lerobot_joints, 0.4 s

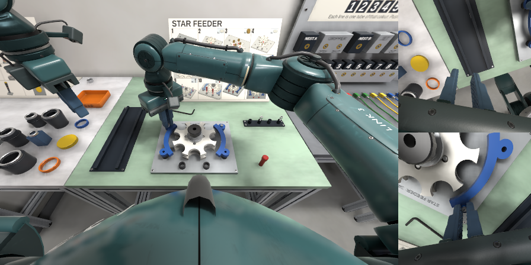R joints 91 -4 -84 76 89 -95 -145, 435 103 54, 1 1 -100, -70 71 1, 9. L joints 114 66 -90 116 109 -105 17, 373 290 161, -1 -1 -100, -57 -82 1, 22. Torso joints 252. Base. Head 0 49. Camera 108 0 377, 66 0 -75, 0 -100 0
{"right_j1.pos": 90.8, "right_j2.pos": -3.6, "right_j3.pos": -84.4, "right_j4.pos": 75.6, "right_j5.pos": 89.2, "right_j6.pos": -94.7, "right_j7.pos": -145.3, "right_grip.pos": 8, "left_j1.pos": 113.8, "left_j2.pos": 66.4, "left_j3.pos": -90.3, "left_j4.pos": 115.5, "left_j5.pos": 108.9, "left_j6.pos": -105.1, "left_j7.pos": 16.9, "left_grip.pos": 20, "t1.pos": 252.2, "forward.pos": 0.0, "left.pos": 0.0, "turn_left.pos": 0.0, "pan.pos": 0.0, "tilt.pos": 48.7}

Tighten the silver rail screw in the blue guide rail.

{"right_j1.pos": 92.4, "right_j2.pos": -3.3, "right_j3.pos": -85.4, "right_j4.pos": 75.6, "right_j5.pos": 91.2, "right_j6.pos": -93.8, "right_j7.pos": -121.2, "right_grip.pos": 0, "left_j1.pos": 114.4, "left_j2.pos": 66.1, "left_j3.pos": -89.9, "left_j4.pos": 114.9, "left_j5.pos": 109.5, "left_j6.pos": -105.9, "left_j7.pos": 16.9, "left_grip.pos": 20, "t1.pos": 245.9, "forward.pos": 0.0, "left.pos": 0.0, "turn_left.pos": 0.0, "pan.pos": -0.1, "tilt.pos": 48.6}
